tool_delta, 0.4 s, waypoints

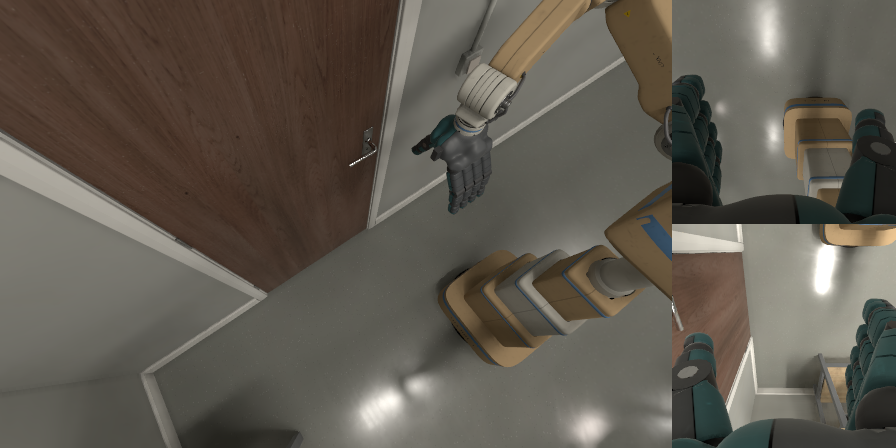R 249 685 415, 0 100 -1, 56 -1 -83, 156, tips 0 -96 181, 43 93 184, 14 93 184, -14 93 184, -43 93 184. L 453 939 -364, 0 100 0, -56 0 83, 156, tips 0 97 180, 43 -93 183, 14 -93 183, -14 -93 183, -43 -93 183. Camera 1934, -4 93 37, 100 4 0

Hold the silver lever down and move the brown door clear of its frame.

R443522551477466468500 L500501500500500500500
